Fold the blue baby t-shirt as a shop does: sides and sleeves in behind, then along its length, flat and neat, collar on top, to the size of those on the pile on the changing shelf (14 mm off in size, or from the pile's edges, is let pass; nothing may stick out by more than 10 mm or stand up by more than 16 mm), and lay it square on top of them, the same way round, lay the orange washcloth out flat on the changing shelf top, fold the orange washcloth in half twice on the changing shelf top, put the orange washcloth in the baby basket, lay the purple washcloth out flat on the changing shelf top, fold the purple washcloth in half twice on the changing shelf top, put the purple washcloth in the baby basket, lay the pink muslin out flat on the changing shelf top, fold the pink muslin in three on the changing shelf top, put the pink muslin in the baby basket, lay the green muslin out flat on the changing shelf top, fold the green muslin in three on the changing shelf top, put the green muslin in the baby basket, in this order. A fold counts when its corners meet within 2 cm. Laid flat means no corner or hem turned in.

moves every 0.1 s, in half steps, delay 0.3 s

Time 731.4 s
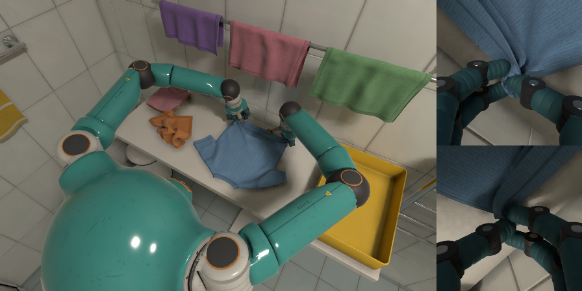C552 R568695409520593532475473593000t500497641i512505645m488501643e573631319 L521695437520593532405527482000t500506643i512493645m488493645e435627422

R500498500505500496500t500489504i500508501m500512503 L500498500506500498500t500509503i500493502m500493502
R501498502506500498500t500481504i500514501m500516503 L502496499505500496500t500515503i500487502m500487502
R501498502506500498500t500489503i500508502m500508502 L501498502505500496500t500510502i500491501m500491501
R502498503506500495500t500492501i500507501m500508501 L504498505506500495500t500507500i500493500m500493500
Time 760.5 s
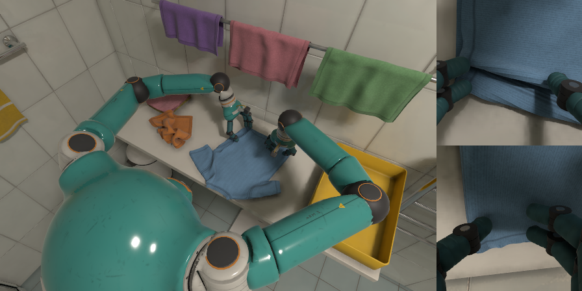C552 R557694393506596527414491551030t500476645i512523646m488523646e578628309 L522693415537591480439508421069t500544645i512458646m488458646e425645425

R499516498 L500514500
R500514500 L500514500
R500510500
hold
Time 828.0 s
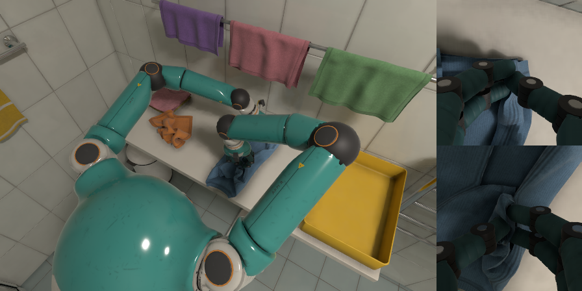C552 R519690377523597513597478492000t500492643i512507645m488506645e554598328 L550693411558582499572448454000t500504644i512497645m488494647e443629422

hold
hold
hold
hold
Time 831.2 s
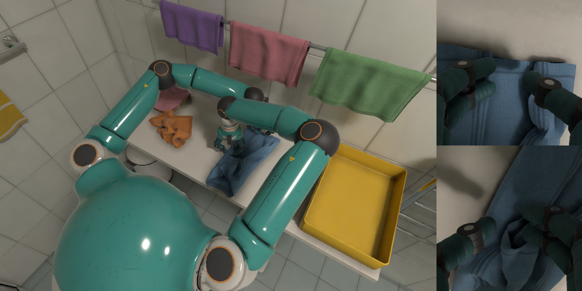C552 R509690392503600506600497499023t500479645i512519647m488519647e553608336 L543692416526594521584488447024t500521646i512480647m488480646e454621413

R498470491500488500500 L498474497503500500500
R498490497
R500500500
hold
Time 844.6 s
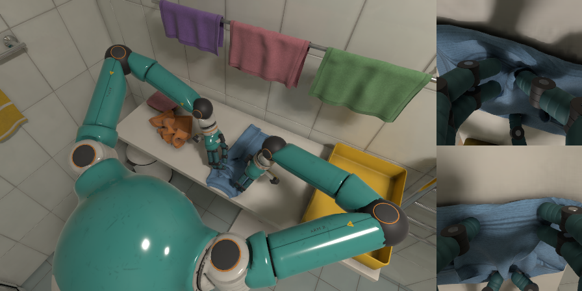C552 R522697363472595513443494418052t500465645i512534647m488533647e583628298 L500695379527591470542517589014t500516645i512485646m488485647e420613424

L483466508t500502500i500498500m500498500
L486458508
L486456508
Ri500501500 L491472505
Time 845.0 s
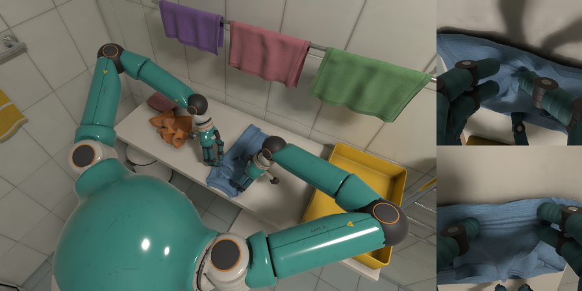C552 R522697363471595513443494418052t500465645i512534647m488533647e583628298 L497691380527591470542517589017t500518645i512483646m488483647e416612424

hold
Rt500499501
hold
R500502500498502501500t500500501i500499500m500499500 L501500502502502499500m500499500
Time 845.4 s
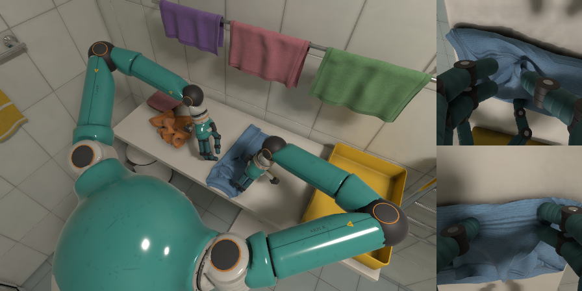C552 R522697363472595513443494418052t500465645i512534647m488533647e583628298 L494684381527591470542517589020t500519645i512482646m488482647e410610423

R501492502497512502500t500504499i500497499m500496499 L505496503509512495500
R502482503495524504500t500508498i500494499m500493498 L512492506515524490500t500501500i500499500
R504472505497530502500t500511498i500491499m500491499 L516492508520530487500
R504470505498530504500t500509498i500492499m500492499 L513494507520530487500i500499500m500499500
R502472506498528504500t500496501i500502501m500503501e497480490 L513492507520530487500e506490495
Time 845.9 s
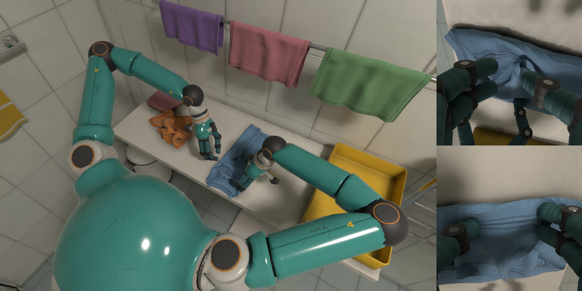C552 R522696364471595514438493422047t500467645i512532646m488531646e583627297 L495683382528592472548512587020t500519645i512482646m488482647e411610423

R503474508495528504500t500494502i500503501m500505501 L513492507522530485500t500501500i500499500
R505476506495530504500t500495502 L513494510522530485500
R505480506498530504500t500500501i500500501m500501500 L513496510520530487500i500499500m500499500
R505486506498528504500t500501500i500499500 L513496510520530487500
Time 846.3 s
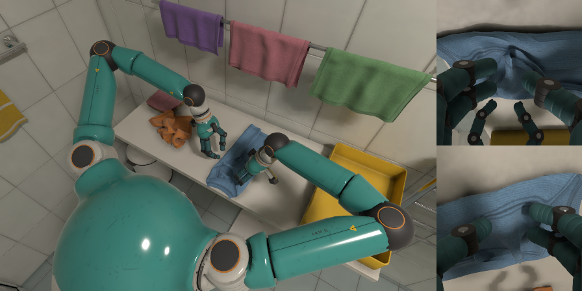C552 R523690365472594518423489437037t500473644i512527646m488526646e582623295 L499682384532592479567494574022t500520645i512481647m488481647e412608422

R505490509497528505500i500499500 L512498511520530487500
R506496511495530507500m500499500 L513500513520530489500
R507500509493534511500m500501500 L513500513518532493500
R507502509493534513500t500504499i500497499m500498499 L513500513517532496500
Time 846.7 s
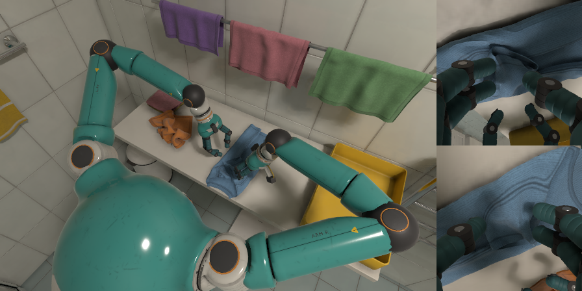C552 R524686366473594522412485456041t500471646i512528647m488529646e582622293 L502681386537592485580476555024t500521645i512480647m488480647e412609422

R507500509493534513500t500501500i500499500m500498500e499496496 L513500513519532498500
R507500509492534512500t500503500i500498500 L514500514519532498500
R509500511493532513500t500500501i500500501 L513500513519532498500
R509502511493532513500 L513502513519532498500
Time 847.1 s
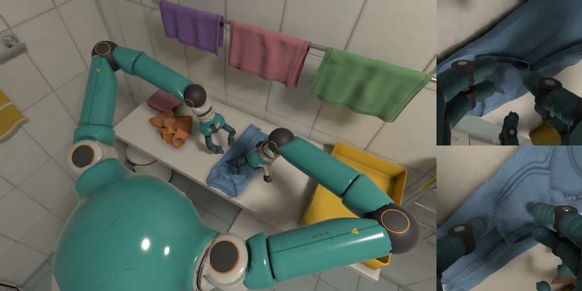C552 R526686368471593524405476479038t500473645i512527646m488528646e582622293 L504681389538592488589467530024t500521645i512480647m488480647e414610423

R509500511493534513500t500501500 L514500514517532496500e509498498
R508500514493534513500t500500499i500499500 L514500514517532496500
R510500513492534512500m500499501 L514500514519532498500
R510500513492534512500m500499500 L514502514519534498500
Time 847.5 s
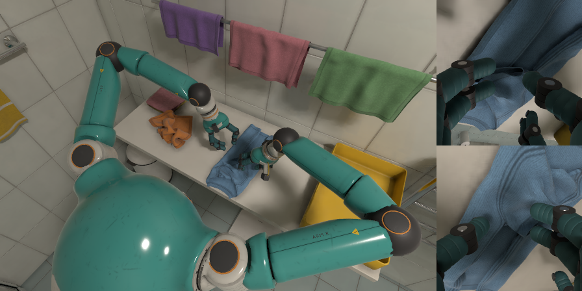C552 R527686370469591526406467501036t500473646i512527647m488527646e583622292 L507681391537592491593463507024t500521645i512480647m488480647e416610423

R510502515493534513500t500499500i500499499m500501500 L514502514519532498500
R510502515493532513500t500503500i500496499m500498499e499494498 L514500514517532496500
R511500514493532513500t500501501i500499500m500499500 L514500514517532496500
R511498517493534513500t500502500i500498500m500497500 L512500516519532498500
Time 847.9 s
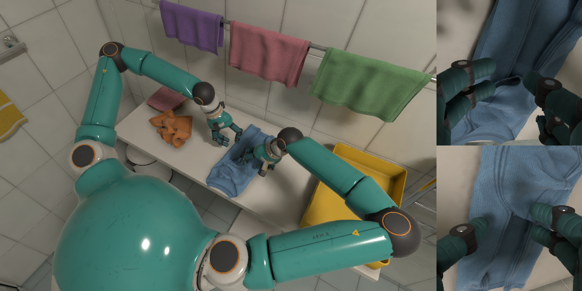C552 R529686373467590529413459527036t500473645i512526647m488526647e583623291 L510681395538592494590462479024t500521645i512480647m488480647e419611423

R512500516493534513500t500500501i500501500m500499500 L512502516520532497500
R512502516493534513500 L514502514519532495500
R512500518492534512500t500501500i500499500 L514502514517532496500
R512500518492534512500i500499500 L514500517519532498500e507500499
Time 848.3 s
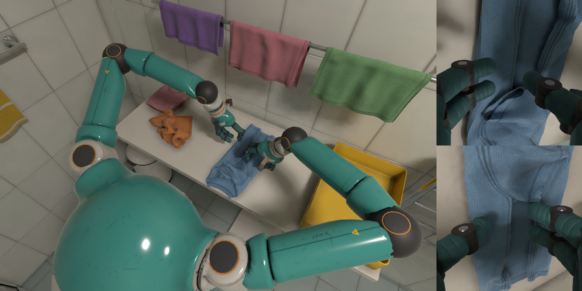C552 R532686377465588533429452552032t500475645i512524646m488524646e583622291 L513681398539592498579465450024t500521645i512480647m488480647e421613423

R512500518493532513500i500500501 L514502517519532498500e507500499
R515500519493534513500i500499500m500499500 L514502517519534498500e506504501
R515502519493534513500i500499500m500501500 L514504517519532498500e502508503
R513500520493534513500m500499500 L514504517517532496500e504508502
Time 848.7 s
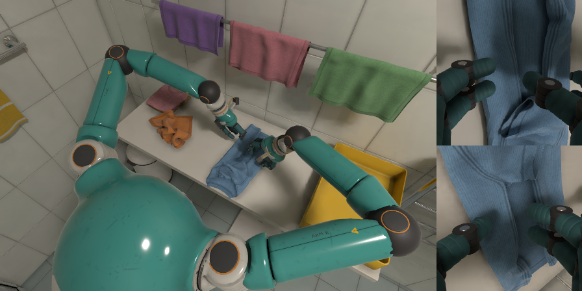C552 R535686381466586537450450571031t500475646i512524646m488524646e583622292 L516681402541591501563472428024t500521645i512480647m488480647e422613424

R515500522492532512500m500501500 L514502517517532496500
R515500522492532512500t500504499i500497499m500498500 L514504517519532498500
R515500522493534513500t500501500i500499500 L515502519519532498500
R516500523493534513500t500503499i500497499e496492511 L515504519517532496500
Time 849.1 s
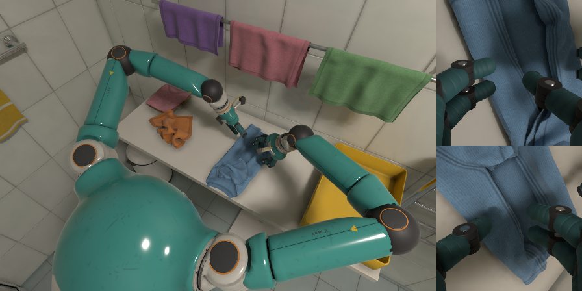C552 R538686385466585541475450583031t500476645i512523647m488524646e582622294 L520682405544590503543482412024t500521645i512480647m488480647e423615424

R516500523493534513500t500500501i500500501 L515504519517532496500
R517500525492534512500m500499500 L513504520519534498500
R516502523492534512500t500499500i500501500m500501500 L513504520519532498500
R516500526494534512500m500499501 L515504519517532496500
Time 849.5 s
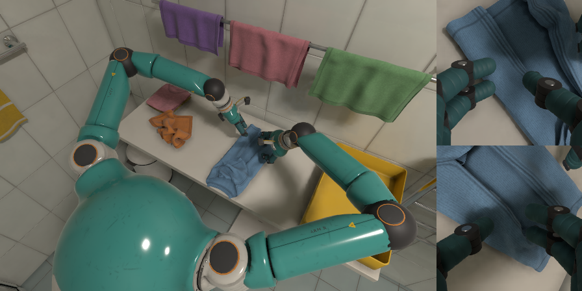C552 R541686390468584544501454589027t500478645i512521646m488522646e582621296 L523683409547588504520494402024t500521645i512480647m488480647e424617425

R517500525494534512500t500501500i500499500 L515506519517532496500
R518500526492532512500m500498500 L513506520519534498500
R518500526492532512500t500501500 L513506520520532497500
R518500526493534513500e491488520 L513506520519532498500
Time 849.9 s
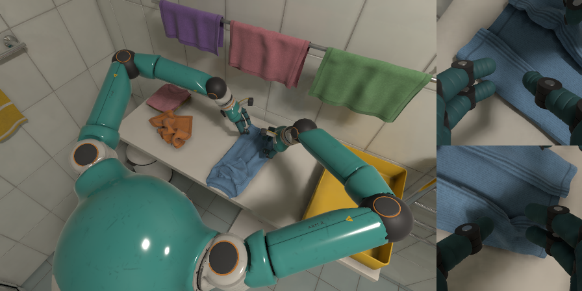C552 R545686396472584547528460587028t500477645i512522646m488522647e581621299 L526683414549587504495507400024t500521645i512480647m488480647e424620426

R518500526493534513500t500501500i500499500m500499500e492492519 L515506522519532498500
R518498529493534513500e493498521 L515506522517532496500
R518502526493532511500e492496522 L513508520517530496500
R511500517495520507500 L508504514512520498500
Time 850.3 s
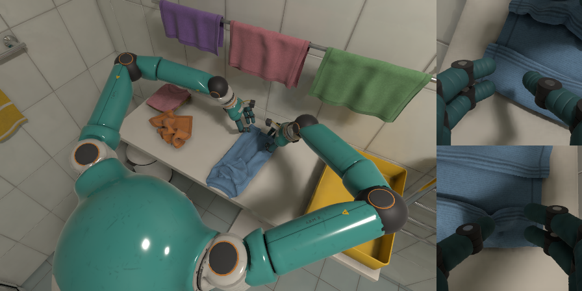C552 R549686401475584549552469580025t500479645i512521647m488521647e580620303 L529685418552585503472521406024t500521645i512480647m488480647e425623426

hold
hold
R500500500
R501504502t500499500 L501504502t500501500i500499500
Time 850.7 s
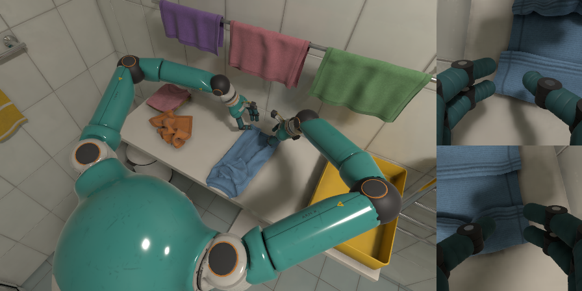C552 R552686406478584549568477570024t500479645i512520647m488520647e578619306 L532686421554584502456530416024t500521645i512480647m488480647e426625427

R508518507500498503500 L506516508494502499500
R516530513498496507500i500501500m500501500 L511530514488506502500m500499500
R518534513495496509500 L512532516487506503500
R514530512495494509500 L510528515487506503500
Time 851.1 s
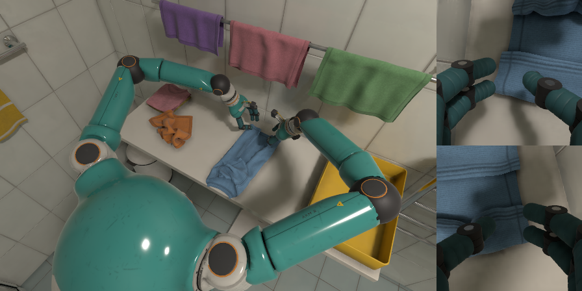C552 R552686406478584549568477570024t500479646i512520647m488520647e579620307 L532686421554584502456530415024t500521645i512480647m488480647e426626427

R507522509493494508500 L507520512487508506500
R505514509491492507500 L507516509485510510500
R503510508488492507500 L508512507485510510500
R502510506488492507500 L505512503485510510500
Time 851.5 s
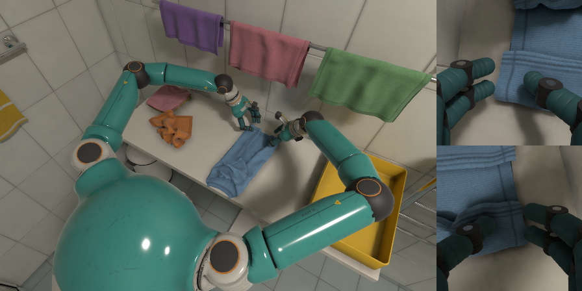C552 R556693408471584545566484573026t500478646i512521647m488521647e579627311 L534692424552585491451521415026t500522645i512479647m488479647e430633428

R500508503492494506500 L501510502489508506500
R500510500 L500510500
R500512500 L500510500
R500510500 L500508500
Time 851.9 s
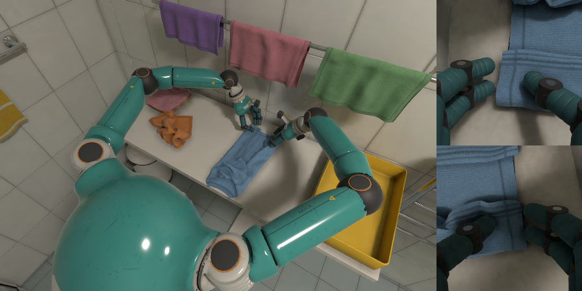C552 R556695410464586536563493578026t500478646i512521647m488521647e578631316 L535695425545587478444508418026t500522645i512479647m488479647e435638427

R500508500
L500506500
hold
hold
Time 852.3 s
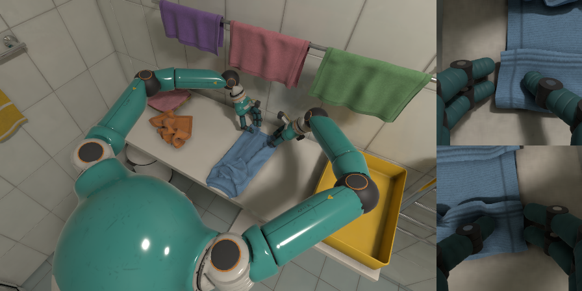C552 R556697410463586536562494578025t500478646i512521647m488521646e578632316 L535697425544586477443507418026t500522645i512479647m488479647e436639427

Rt500499500 Lt500501501
Rt500501500i500499500 Lt500499500i500501500m500501500
R498508497t500506498i500495498m500497499 Lt500494499i500505499m500504499
Rt500511496i500492497m500493498 L499504498t500489496i500509497m500508497
R496506495t500513496i500490497m500490498 L498504497t500488496i500510497m500511497
R497506492m500491498 L496504495t500491497i500508498m500510498
Rt500506498i500495499m500493499 L496502495t500494498i500505499
R499504496t500504499i500495499m500494499 Lt500496499i500504499m500505499
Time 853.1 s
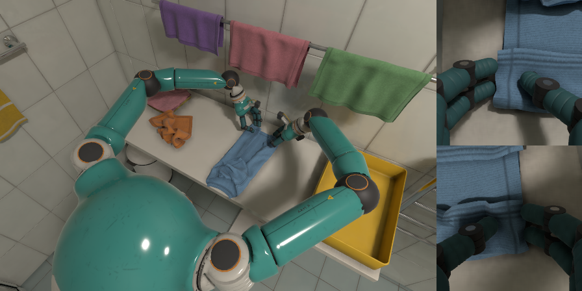C552 R556697410464586536562494578014t500486643i512515645m488518645e578632316 L535697425544587477443507418013t500514643i512485645m488483645e435639427

R496504495t500504499 L498502497t500496499i500504499m500505499
R496504495m500495499
R496504495t500504499i500496499m500495499 L498500497t500496499m500505499
R496504495 L498500497i500503500
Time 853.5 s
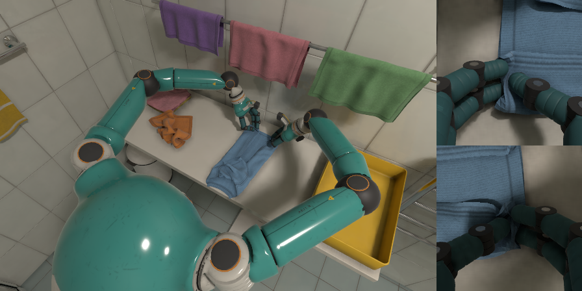C552 R556697409464586536562494578001t500492641i512509644m488512644e578632315 L535697424544587477443507418000t500507641i512492643m488490644e434639427

R496504495t500504499m500495499 L498502497
R496504495i500496499m500494499 L498502497t500496499i500504499m500505499
Rt500505498 L498502497t500495499i500504499
R499504496i500495499e498492501 L498502497i500504499m500506499
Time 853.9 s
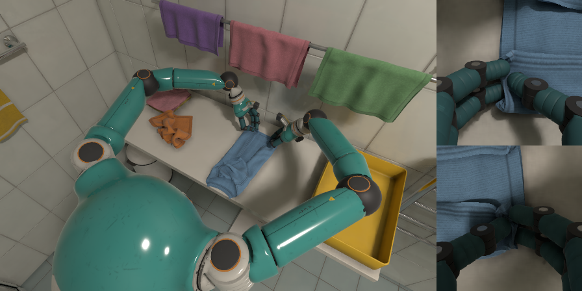C552 R555697408464586536562494578000t500493642i512508644m488511644e578632315 L534697424544587477443507418000t500507642i512493644m488491644e434639427

Rm500493498e499492498 Lt500495498i500505499
Lt500494497m500507498
Rt500506498i500495498 Li500505498
Li500505498m500507498
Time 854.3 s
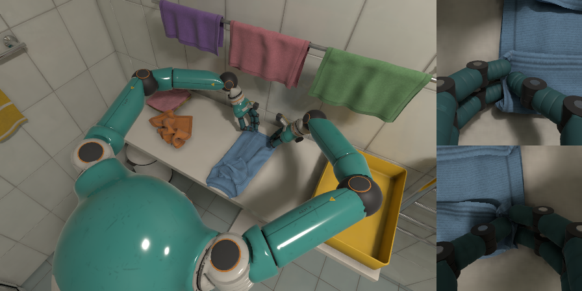C552 R555697408464586536562494578000t500493642i512508644m488510645e578630314 L534697423544587477443507418000t500506643i512493644m488491645e433638427

Ri500494498
Rm500493498
Li500505498
hold
R499504498500502497500t500507497 L500500497502498499500e497490500
R496498495505504496500 L499494496509494495500
R497490492509508493500 L498488494514490492500t500493497m500507497
R495482491512510493500t500504498i500495498m500494498 L495482494515488490500t500496498i500503499m500505498
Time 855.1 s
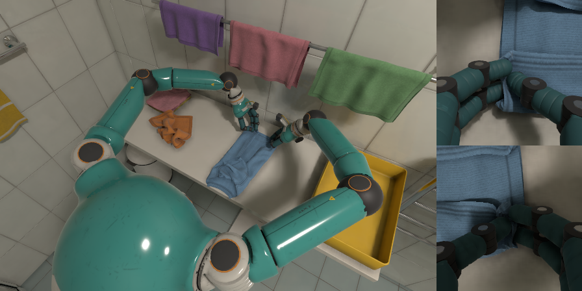C552 R555697408464586536563494578000t500493643i512508645m488510645e578630314 L534697423545587477443507418000t500506643i512494645m488492645e433638427

R494478492512508493500t500501500i500498499m500497499 L494478492515490490500t500499500i500500501m500502499
R493480491512508493500t500500501i500499500m500498500 L494480489514492492500t500500501m500502500
R494480489511506494500 L494478489511492491500
R493478488508506494500t500501500i500498500 L491478489511492491500t500499500i500501499
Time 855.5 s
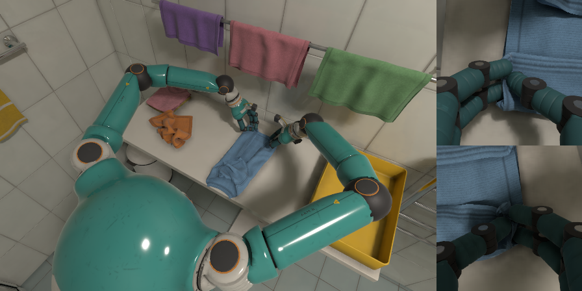C552 R554694406470585544566485573000t500493643i512508645m488510646e579627310 L533694422551586489450519415000t500506643i512494645m488492645e429633428

R492478486508506494500t500502499m500497499 L492476486512492493500t500498499i500502499m500503499
R490474487509506495500i500497499 L490476485511492494500e489466493
R490480487508506497500 L492478486508494494500
R495488494m500497499 L495488491505496496500
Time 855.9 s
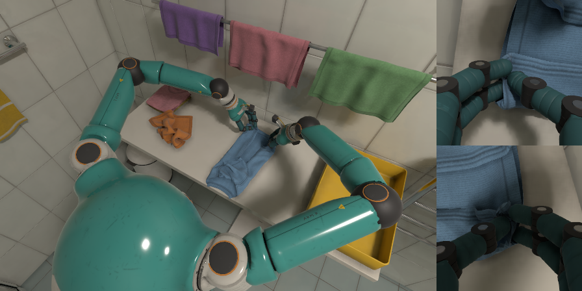C552 R552690404477582551569477569000t500492644i512508646m488510646e580622305 L531689420556583500457530415000t500507644i512495645m488492646e425627427

R499498498502500499500
hold
hold
hold
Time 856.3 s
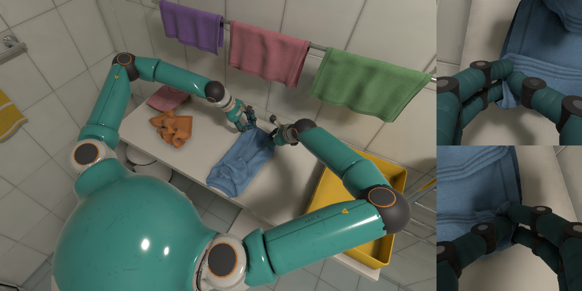C552 R551686402480580556570472566000t500492644i512508646m488510646e580618301 L530686418559580507462536415000t500506643i512495645m488492646e423622426

R500502500 L498502501
R500504500e497492505 L498504501
R500504500e495484507 L500504500e503488498
Re495480507 Le506482495
R500506500e493478508 L500504500e507480492
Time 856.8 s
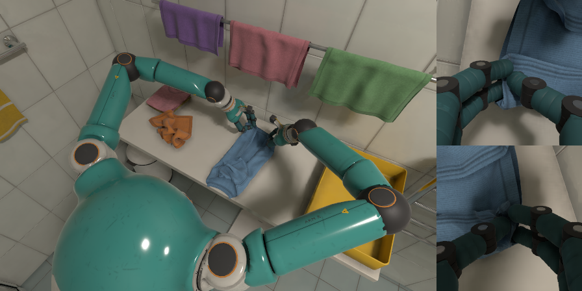C552 R551687402480580556570472566000t500492644i512508646m488510646e580618301 L530686418559580507461535415000t500506643i512495645m488492646e423622426

Re492476509 Le507478492
Re492478509 Le505480491
Re489478509 Le508478488
R500496500500502500500e486474508 Le508472484
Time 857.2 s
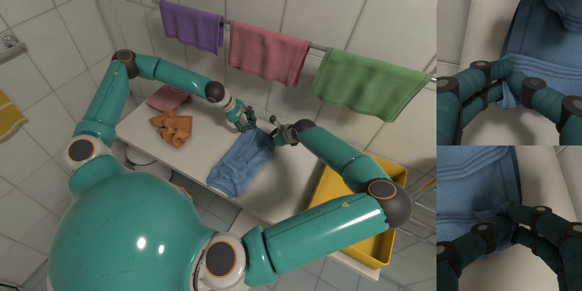C552 R551686402480580556570471566000t500492644i512508646m488510646e578612302 L530686418559580507461536415000t500506643i512495645m488492646e424617425

Re485480510 Le509478483
R500502500e482482507 Le507478479
R500500500e481484505 L498500501e507478477
Re484490502 L497500500e504484479
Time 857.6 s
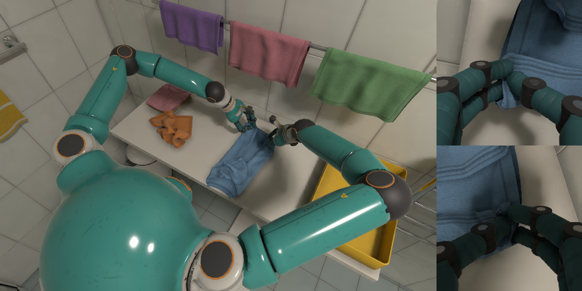C552 R551687402480581556570472565000t500492644i512508646m488510646e576609304 L530686418559580507461535415000t500506643i512495645m488492646e425613423

R500500500500500500500 L499500498e503492488
L500500500e501496494
R500498500 Le499498498
hold
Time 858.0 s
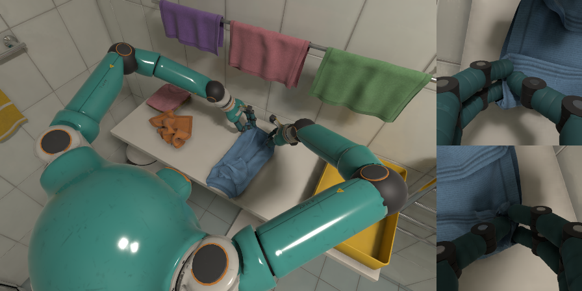C552 R551686402480581556570472565000t500492644i512508646m488510646e572605305 L530686418559580507461535415000t500506643i512495645m488492646e427608418

hold
hold
hold
R496486495502500499500 L495486494503500500500
R491474489502500496500 L490476487504500502500
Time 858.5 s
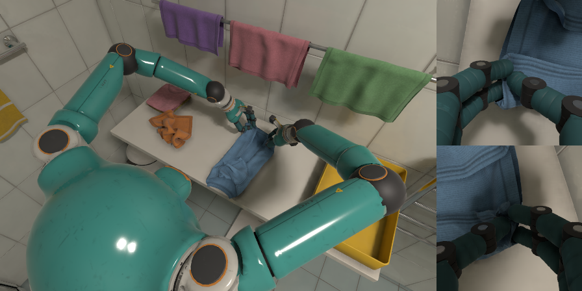C552 R551686402480581556570472565000t500492644i512508646m488510646e572605305 L530686418559580506461535415000t500506643i512495645m488492646e427609417

R489468483501502494500 L486470483504500502500
R488472482499502496500 L487474480504498502500
R485476481499500496500 L487476480504498502500
R484478480499500496500 L487478480504500502500t500498500
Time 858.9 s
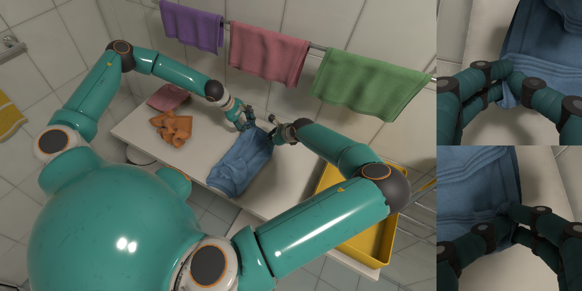C552 R549683401482580557570470565000t500492644i512508646m488510646e572602303 L529683416558581508461537415000t500506643i512495645m488492646e426606417

R485478478501502494500e490462490 L485480478504500502500
R484480477e490462490 L483480475504498502500
R481480477500500497500 L482482474502498503500m500504499
R480486472498500497500 L480484472502500503500t500498499
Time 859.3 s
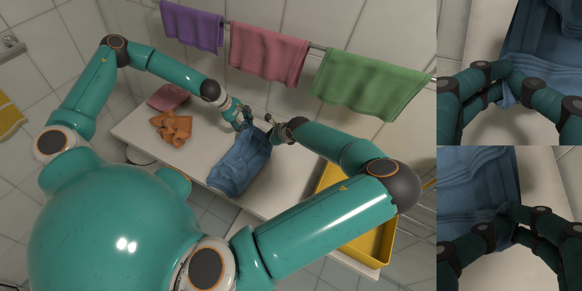C552 R546678397485581556569468565000t500492644i512508646m488510646e571595301 L526678412557581511461539416000t500506644i512495645m488492646e424601417

R479480471498500497500 L481480469
R477484467498500497500 L478484466501500502500i500501500
R475488466 L477490467501500504500e493480495
R477492467498500497500 L477492467e495480494
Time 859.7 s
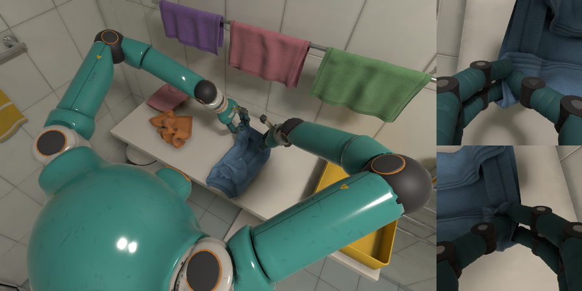C552 R542674391487582556569467564000t500492644i512508646m488510646e569588298 L521674406556582513461540417000t500506644i512495645m488492646e422598416

R478498469 L478496469500500503500
R479502471496498498500 L478502469500502503500
R479504471 L479504471498502504500
R480504472 L480504472
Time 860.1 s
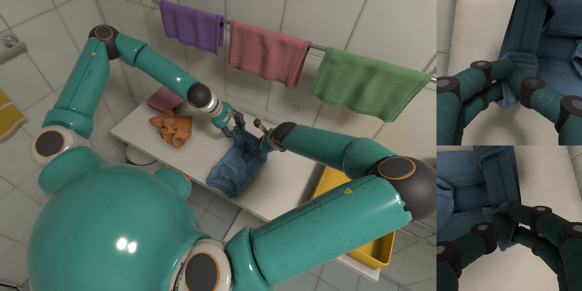C552 R537672384489583555568466565000t500492644i512508646m488510646e568584295 L516672399555583514461540417000t500506644i512496645m488492646e420594416

R479508473497500500500 L480506472500500503500
R479510473496500498500 L480508472501500504500
R480508472496498498500 L480510472501502504500
R480508472e501498494 L480510472498502504500
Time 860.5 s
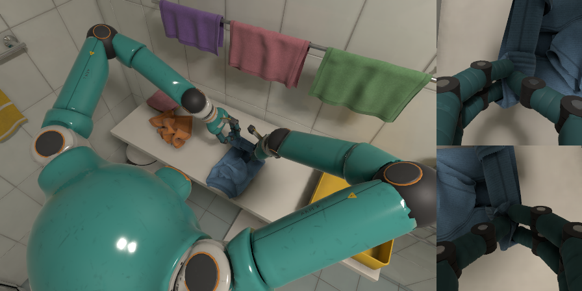C552 R532673377489584553568467566000t500492644i512508646m488510646e569584292 L511673392553584513459539417000t500506644i512496645m488492646e419593416

R482510474496498501500 L482510474
R480512475496498501500 L482510474497502502500
R483514475496498501500 L482514474497502505500
R483514475496498501500 L483514475497502505500e506500498
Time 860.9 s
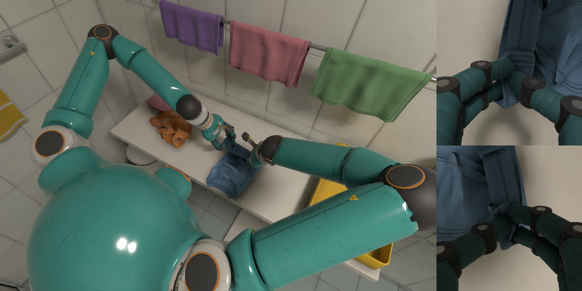C552 R528675372489585551567468567000t500492644i512508646m488510646e569584291 L507675387551585512457537418000t500506644i512496645m488492646e419594416

R484514477496498501500 L483514475497502502500e504502499
R481514477496498501500 L483516475497502502500e506506501
R481518477494498502500 L484520477495502504500e507510502
R483516478 L485516478497502502500
